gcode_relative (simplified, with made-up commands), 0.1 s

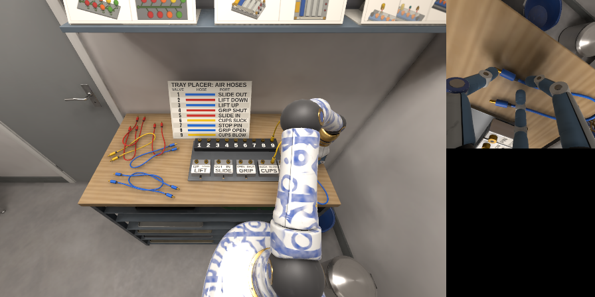R 526 -263 30, 4 0 -100, -100 -2 -4, 39, tips 0 -49 146, 15 9 147, -15 9 147. Base. Head 0 50. Camera 17 151 733, 64 0 -77, 0 -100 0

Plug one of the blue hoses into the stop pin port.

G91 G1 X1.2 Y0.6 Z-4.0 A0.0 B0.0 C0.0 S39.1
